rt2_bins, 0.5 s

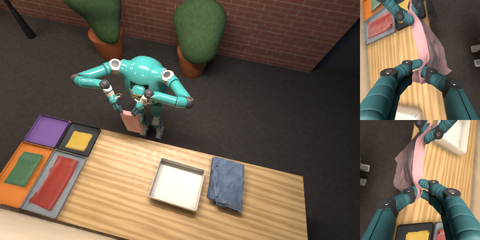R 400 -57 1140, 34 46 -82, 86 21 47, 0, tips 0 -7 146, 12 5 147, -12 6 148. L 398 56 1140, 34 -47 -81, -86 20 -47, 0, tips 0 6 145, 12 -3 147, -12 -4 148. Base. Camera 1098 512 2483, -48 -6 -87, -23 97 5

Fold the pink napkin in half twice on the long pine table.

0 128 128 128 128 128 128 255 128 128 128 128 128 128 128 128 128 128 128 128 128 128 128 255 128 128 128 128 128 128 128 128 128 128 128 128
